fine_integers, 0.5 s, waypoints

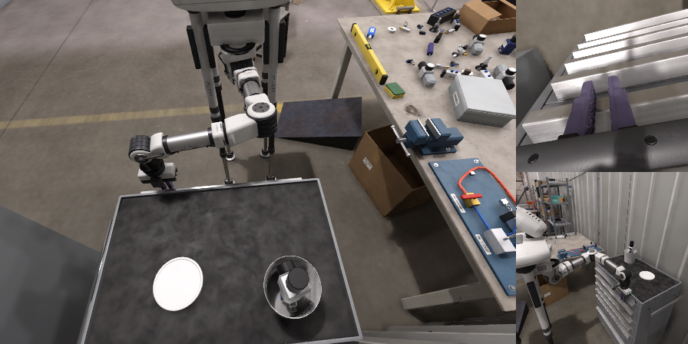R 663 -301 64, -1 0 -100, 0 100 0, 15. Camera 1127 2 819, -55 4 -83, 9 100 -2
66255,-30138,6434,-13,-31347,68,1542

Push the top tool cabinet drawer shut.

60220,-30081,10489,-5,-31386,108,6797
